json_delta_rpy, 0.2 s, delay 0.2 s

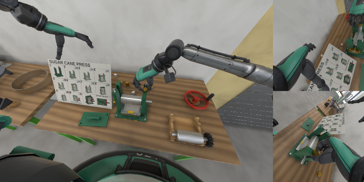R 400 28 226, 8 -9 -99, -3 99 -10, 22, tips 23 30 127, 23 59 123, 4 75 125, -13 76 122, -28 78 109. L 462 374 350, 0 -1 -100, -81 59 0, 96, tips 15 32 111, 21 -125 111, 4 -126 112, -13 -126 109, -29 -120 89. Base. Head 10 48. Camera 95 14 573, 63 12 -77, 17 -98 -1

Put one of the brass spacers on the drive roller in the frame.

{"right": {"position": {"x": -0.3, "y": -0.1, "z": -19.8}, "grip": 0.08}}
